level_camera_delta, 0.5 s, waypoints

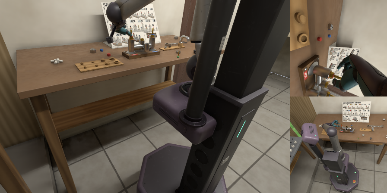R -91 178 916, 55 50 67, -77 0 64, 20, tips 15 22 124, 15 71 125, 6 44 74, -10 40 66, -21 39 60. Base. Camera 1151, 3 53 85, 100 -5 0

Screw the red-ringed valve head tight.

R519518524500489500501t500500500i500500500m500500500r500500500l500500499 B500500500
